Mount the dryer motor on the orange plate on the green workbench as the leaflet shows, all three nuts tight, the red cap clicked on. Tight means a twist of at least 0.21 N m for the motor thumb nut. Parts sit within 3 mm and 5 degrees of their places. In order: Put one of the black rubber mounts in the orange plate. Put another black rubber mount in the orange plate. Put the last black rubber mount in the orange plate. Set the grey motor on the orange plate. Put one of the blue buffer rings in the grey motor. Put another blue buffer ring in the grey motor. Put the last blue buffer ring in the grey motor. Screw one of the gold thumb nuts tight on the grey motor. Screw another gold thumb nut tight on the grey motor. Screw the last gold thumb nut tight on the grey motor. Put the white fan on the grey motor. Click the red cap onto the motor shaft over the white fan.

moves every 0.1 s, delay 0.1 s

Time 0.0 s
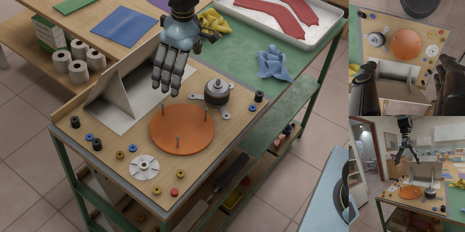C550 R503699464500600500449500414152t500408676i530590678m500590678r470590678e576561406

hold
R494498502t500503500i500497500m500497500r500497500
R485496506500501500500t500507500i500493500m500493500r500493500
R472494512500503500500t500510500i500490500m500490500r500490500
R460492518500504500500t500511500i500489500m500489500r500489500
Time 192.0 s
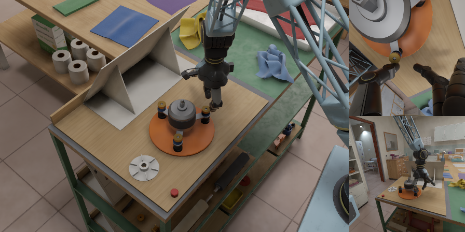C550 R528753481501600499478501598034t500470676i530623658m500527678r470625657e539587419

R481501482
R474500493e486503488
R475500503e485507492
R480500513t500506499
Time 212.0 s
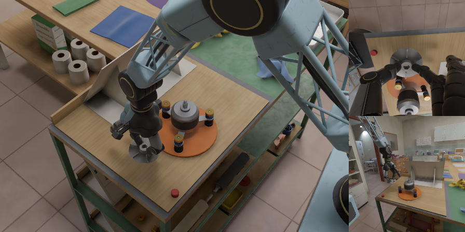C550 R476741428497600503430496571025t500473676i530604672m500522678r470599675e527578379

R514463518500499499500r500497501e522483496
R520466523e523484500
R528475531499499499500i500499500r500498501e522487509
R535484539499498500500e519492517
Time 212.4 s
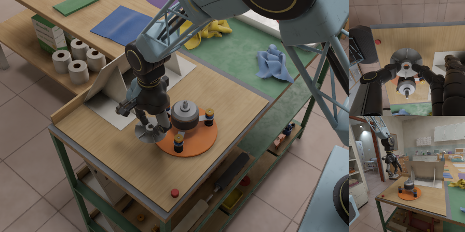C550 R482725435497600503429496570025t500474676i530602674m500522678r470595676e538570378

R538493543500498500500e516496522
R538498544500498499500i500498501
R536501541500498499500
R530503535500498500500i500496502
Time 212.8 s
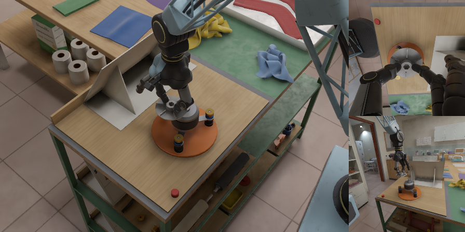C550 R498721453497600502427497568025t500474676i530601674m500522678r470594676e545567387

R519507521
R508509509
R502507502
hold
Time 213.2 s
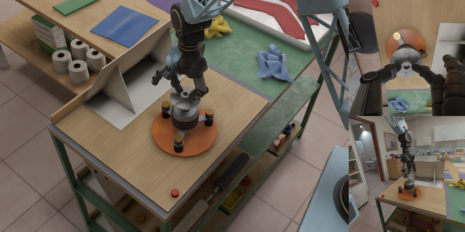C550 R506724463497600502426497567025t500474676i530598675m500522678r470594676e547569395

Ri500498500
hold
hold
Ri500499501
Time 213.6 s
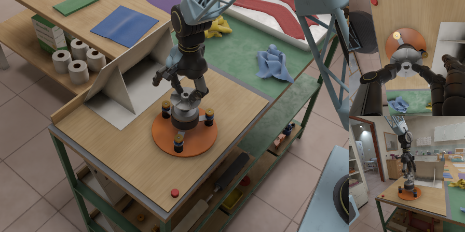C550 R506724463497600502426497567025t500474676i530596676m500522678r470594676e547569395

R500500500
hold
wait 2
R500505500500501500500
R499510500500502500500
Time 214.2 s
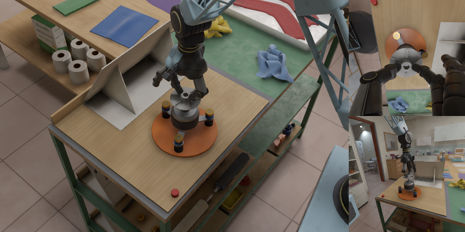C550 R506724463497600502426497567025t500474676i530595677m500522678r470594676e547569395

R499514501500502500500
R500513501
R500511500
R500510500
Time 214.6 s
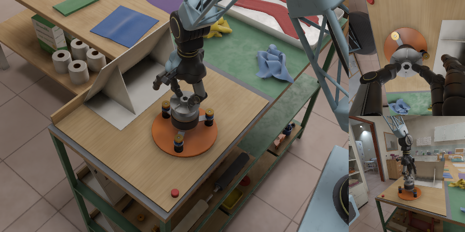C550 R506729464498600502428497569025t500474676i530595677m500522678r470594676e544571397

R501510500
R501509500t500506499m500493498
R502507499
Rt500497503i500530480m500506504r500530481
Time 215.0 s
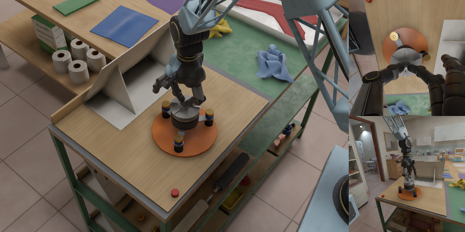C550 R506733464497600502427496569006t500482673i530595677m500512674r470594676e542573399

Rt500499503m500504505
Rm500508504
Rt500502501m500506503
Rt500496500m500504500
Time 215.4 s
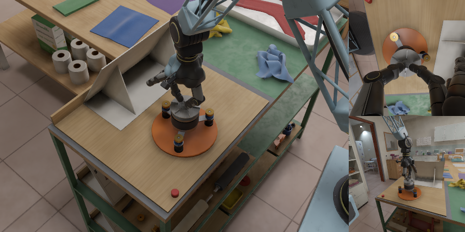C550 R506733463497600502427496569012t500481675i530622659m500517678r470622660e542573399

Rt500492500m500505500
R501504503t500488501m500507500r500501499
R501503502t500487501m500509500
R501500501t500491501
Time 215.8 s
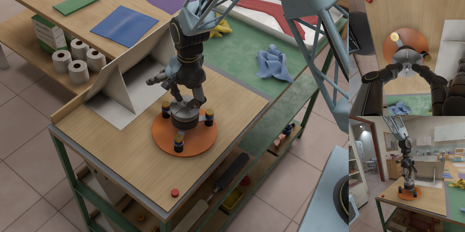C550 R506733463497600502427497569024t500476675i530625657m500523678r470624657e542573399

R501495500
R500491500
R500491500
R500494500
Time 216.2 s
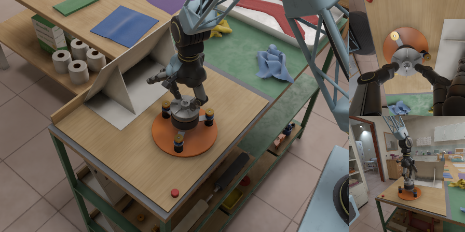C550 R506732463497600502428497569039t500468676i530625657m500530678r470625657e543572399

hold
hold
R500500500
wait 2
R500488498t500502500m500498500
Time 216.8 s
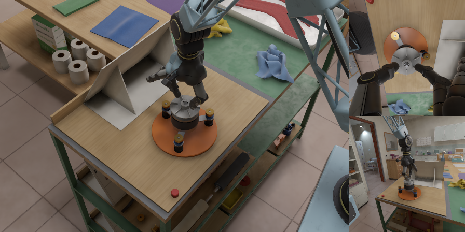C550 R506730463497600502427497569040t500467676i530625657m500531678r470625657e544572398

R498480494t500503499i500499501m500497499r500499501
R490492478t500506498i500495504m500492498r500495504
R482513460500501500500t500501500i500501500m500499500r500499500
R477527449t500503500i500499501m500496500r500499501e480506480
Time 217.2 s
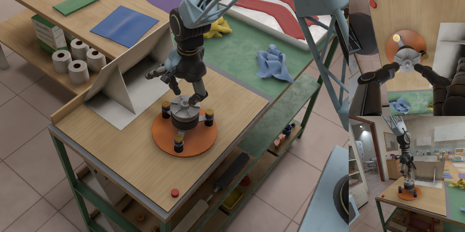C550 R505726459497600502428496569034t500470675i530624658m500528677r470624658e546569393

R480530445500501500500t500498501i500503498m500503501r500503497
R487531445m500502501
R492531445500501500500
R497531444
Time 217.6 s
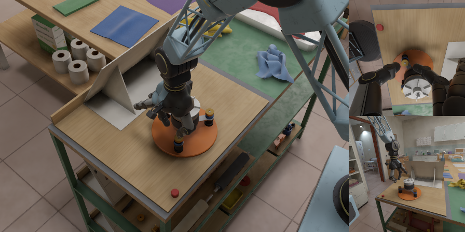C550 R497738437497600502429496570033t500470676i530625657m500527678r470624657e537572385

R500530444500501500500
R504527448
R506524455
R505517468
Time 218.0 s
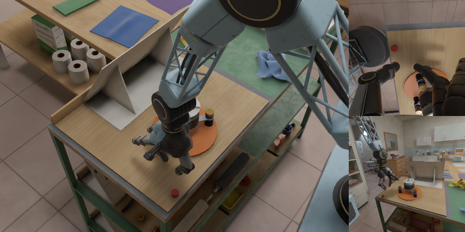C550 R497751414498600503430496571035t500470676i530625657m500528678r470624657e530575379

R503511480
R501505491
hold
hold
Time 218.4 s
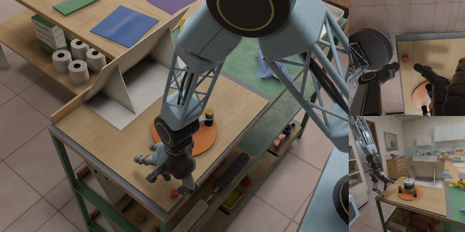C550 R498756404498600503430496571035t500469676i530625657m500528678r470624657e527577377

hold
hold
R500507500
R501515499500501500500
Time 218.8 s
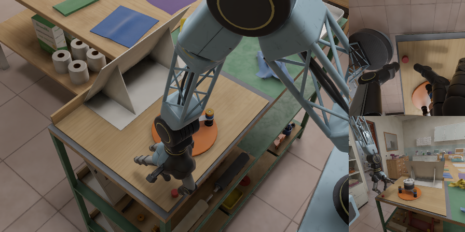C550 R498756404498600503430496571035t500469676i530625657m500528678r470624657e527577377

R501521499
R501521499
R500517500
R499512500
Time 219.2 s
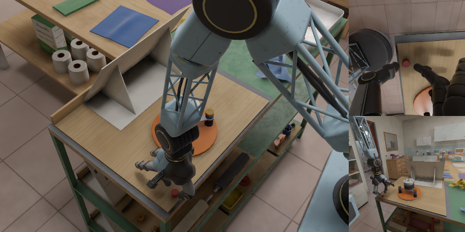C550 R498764403498600503430497572035t500469676i530625657m500528678r470624657e522583382

hold
hold
hold
hold
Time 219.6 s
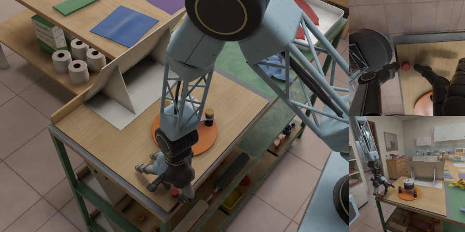C550 R498767403498600503430497571035t500469676i530625657m500528678r470624657e520585384

Rt500502500m500498500
Rt500505500m500495500
hold
Rt500505500m500495500
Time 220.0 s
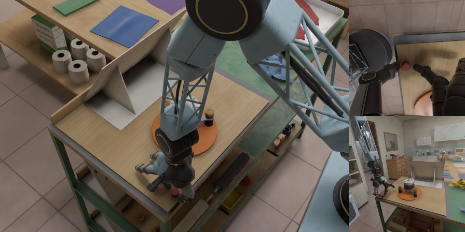C550 R498767403498600503430496571030t500472676i530625657m500525678r470624657e520585384

Rt500505500m500495500
Rt500505500m500495500
Rt500505500m500495500
Rt500501500m500498499
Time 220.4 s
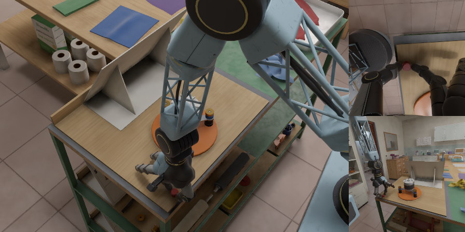C550 R498767403498600503430496572020t500477676i530625657m500521679r470624657e520585385

Rt500504498i500498502m500492497r500498502
R500501500t500507497i500494505m500487495r500495504
R500499500t500509496i500492507m500485494r500493506
R500490500t500509497i500492507r500492506
R500479502i500492506r500492506
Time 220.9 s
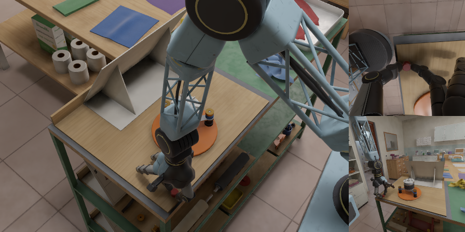C550 R498767403498600503430497572018t500478675i530620661m500519678r470620660e520585384

R498470512i500492506m500486495r500492506
R496466525500499500500t500509497i500493505r500492505
R493466539i500492505r500492505
R492467548i500495503r500492505e515489501
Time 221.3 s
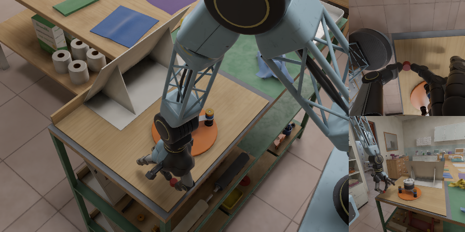C550 R497756408497600503430496571018t500478675i530611668m500519677r470611667e528577380

R494467552i500496502r500493504e513491505
R499467552500499499500i500496502r500493504e515491509
R505466551i500495503r500493504e517491511
R509465550500499500500i500495503r500494503e519490510
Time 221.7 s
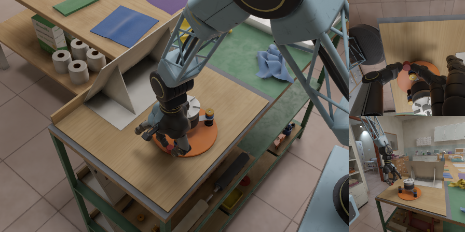C550 R495741429498600502429497570018t500478675i530605672m500519677r470603672e535573383

R514465549i500495502r500494503
R518466548
R519468545
R517472539501499500500i500496501
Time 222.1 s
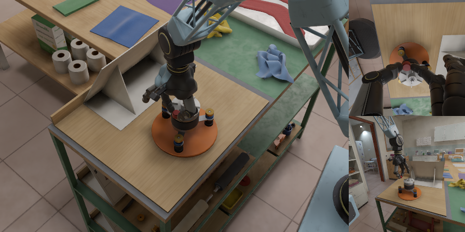C550 R500726451497600502428497570018t500478675i530598675m500519677r470596675e543568388

R513481528
R508489517
R504496508
hold
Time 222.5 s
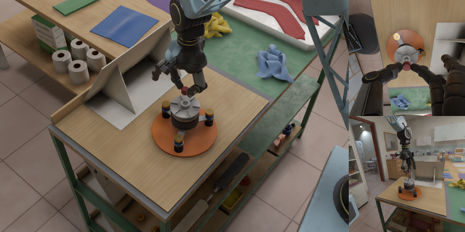C550 R506717463497600502428496569018t500478675i530594676m500519677r470595676e549566391

hold
hold
hold
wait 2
R500509500499500498500
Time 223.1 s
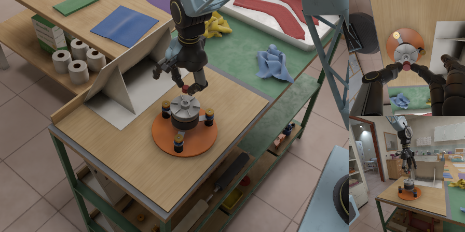C550 R506717464497600503428496569018t500478675i530594676m500519677r470595676e549566391

R500519500499500497500
R499525500499500497500
R499524500
R501517500
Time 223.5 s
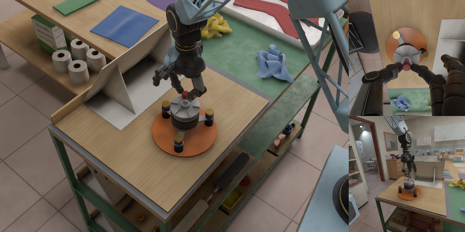C550 R506725464501600501428500569018t500478675i530594676m500519677r470595676e544570394

R501511501
R501508501
R500507500
R500505500t500505499m500492498
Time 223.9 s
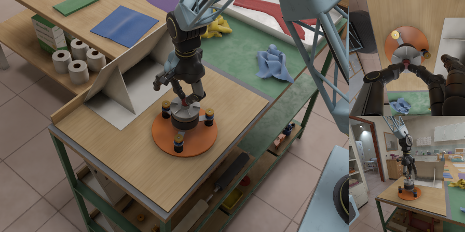C550 R506730464501600501428500569005t500483674i530594676m500512675r470595676e541573397

Rt500503499i500501500m500494498r500501500
Rt500501501i500504499m500497500r500503499
Rt500500501i500508496m500498500r500508496
Rm500499500r500506497
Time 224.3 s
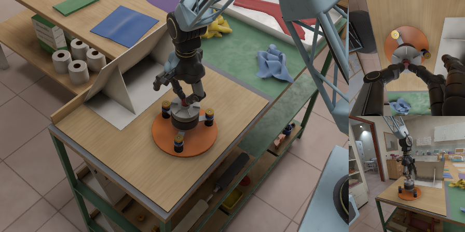C550 R506730464501600501428500569006t500483674i530597675m500513676r470597675e541573397

Rt500501500i500499500r500500499
R500503499t500500499i500495503m500500499r500495502
Ri500494503
R499501499t500499500m500500499r500497502
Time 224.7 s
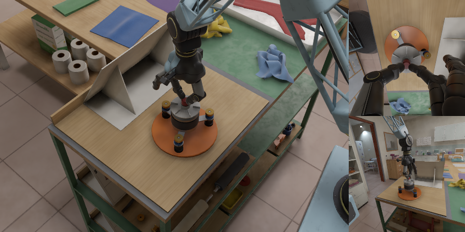C550 R507730464501600501428500569009t500482674i530598675m500514676r470598674e541573397

R499497500499500500500t500499500
R500492500t500497500m500502500
R500490500499500501500t500491501i500510495m500509501r500509495
R501490499t500489501i500517491m500512502r500517491
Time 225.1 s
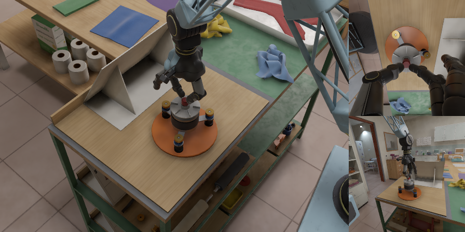C550 R506728464501600500428500569012t500480674i530595676m500516675r470596676e542572397

R501495500t500491502i500517491r500517490
Ri500516489m500506501r500516489
Rt500497501i500514489m500503501r500514490
Ri500511491m500502501
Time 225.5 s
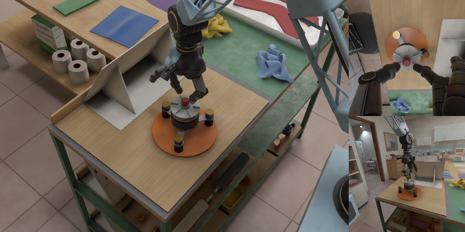C550 R506726464500600500428500569032t500471675i530614665m500526677r470615664e544571396

Rr500507495
Ri500504497
Rr500501499
hold
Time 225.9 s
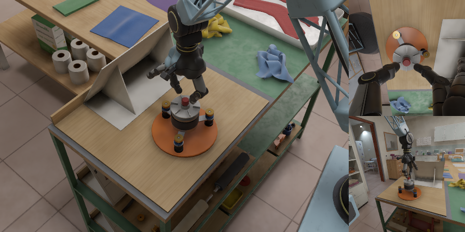C550 R507726464500600500428500569035t500470676i530624657m500528678r470624658e544571396

R499500501
R492500506r500503497
R486501511r500503497
R486504512
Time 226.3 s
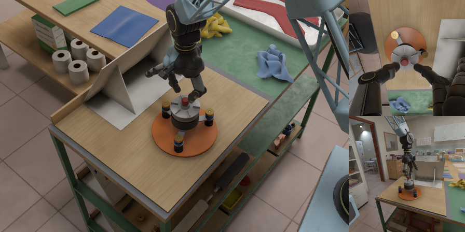C550 R504726466500600500428500569035t500470676i530625657m500528678r470622659e543572396

R490507509
R495507505
R498507501
R499507500r500504496
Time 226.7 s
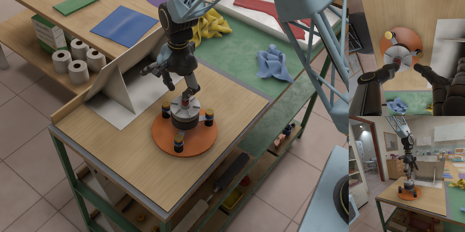C550 R501727469501600499428501569036t500469675i530625657m500528678r470622659e539575399

hold
hold
R500496500t500496501m500505500
R501484499t500491501m500508500
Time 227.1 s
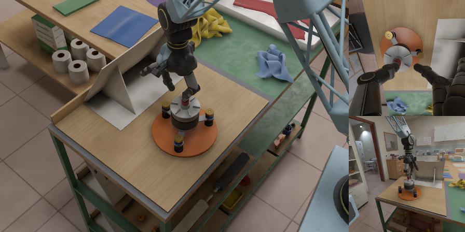C550 R501727469501600499428502569036t500469675i530625657m500528678r470622659e539575399

R506471493t500488501m500511500e516483482
R512464486t500488500m500512500e521478477
R518465480t500489500m500511500e527475475
R522470478e530477476
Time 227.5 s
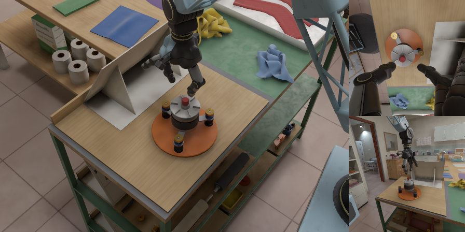C550 R504715465500600500428500569059t500458676i530625657m500540678r470622659e545569393

R519478482t500496500
R512486488
R505494495
hold
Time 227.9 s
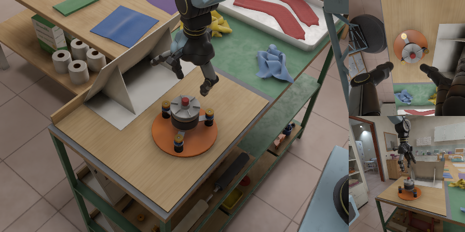C550 R511707458500600500428499569069t500453676i530625657m500545678r470622659e556561385

hold
hold
hold
hold
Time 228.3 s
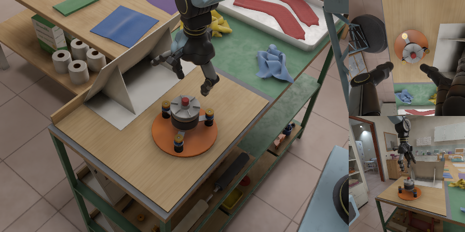C550 R511707458500600500428500569069t500453676i530625657m500545678r470622659e556561385

hold
hold
hold
hold
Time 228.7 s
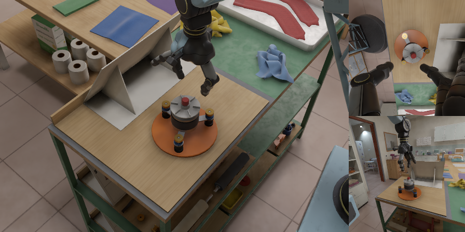C550 R511707458500600500428500569069t500453676i530625657m500545678r470622659e556561385

hold
hold
hold
hold
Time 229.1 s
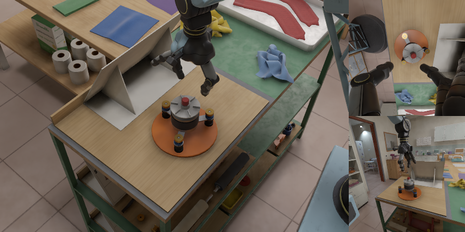C550 R511707458500600500428500569069t500453676i530625657m500545678r470622659e556561385

done
